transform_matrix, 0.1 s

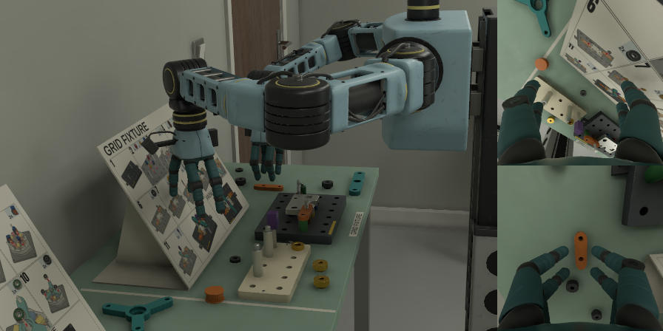R 421 -195 45, -1 0 -100, 7 100 0, 31, tips 19 -24 131, 19 24 131, -19 24 131, -19 -24 131. L 441 279 150, 0 0 -100, 67 -75 -1, 112, tips 19 66 131, 19 -66 131, -19 -66 131, -19 66 131. Base. Camera 17 1439 596, 25 -92 -30, -97 -25 -5
right matrix: -0.998 0.069 -0.006 0.421 0.069 0.998 0.002 -0.195 0.006 0.001 -1.000 0.045; gripper: 0.031; thumb: 0.019 -0.024 0.131; index: 0.019 0.024 0.131; middle: -0.019 0.024 0.131; ring: -0.019 -0.024 0.131
left matrix: 0.747 0.665 -0.004 0.441 0.665 -0.747 0.003 0.279 -0.001 -0.005 -1.000 0.150; gripper: 0.112; thumb: 0.019 0.066 0.131; index: 0.019 -0.066 0.131; middle: -0.019 -0.066 0.131; ring: -0.019 0.066 0.131
base: 0.000 0.000 0.000

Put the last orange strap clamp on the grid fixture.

right matrix: -0.998 0.065 -0.003 0.422 0.065 0.998 -0.003 -0.196 0.003 -0.003 -1.000 0.039; thumb: 0.019 -0.023 0.131; index: 0.019 0.023 0.131; middle: -0.019 0.023 0.131; ring: -0.019 -0.023 0.131
left matrix: 0.747 0.665 -0.004 0.441 0.665 -0.747 0.002 0.280 -0.002 -0.005 -1.000 0.150
